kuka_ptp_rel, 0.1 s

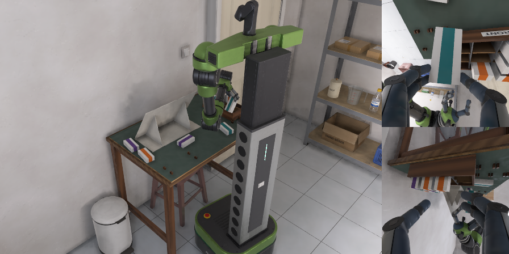R joints 60 10 90 -102 95 -20, 431 -435 967, 27 84 -47, -96 19 -22, 57, tips 0 -38 146, 12 37 147, -12 37 147. L joints -54 12 111 -11 -83 -120, 370 -234 992, -14 -46 -87, 99 -6 -12, 49, tips 0 32 144, 12 -34 146, -12 -34 147. Torso joints 657. Base. Camera -1218 1221 2168, 68 -48 -55, -57 -82 0

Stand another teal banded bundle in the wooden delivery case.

R: PTP_REL {A1 -0.01, A2 0.04, A3 -0.07, A4 -0.01, A5 -0.01, A6 -0.02}
R: GRIP(56.9)
L: PTP_REL {A1 -1.09, A2 -0.72, A3 -1.99, A4 -3.74, A5 7.26, A6 7.02}
L: GRIP(34.1)
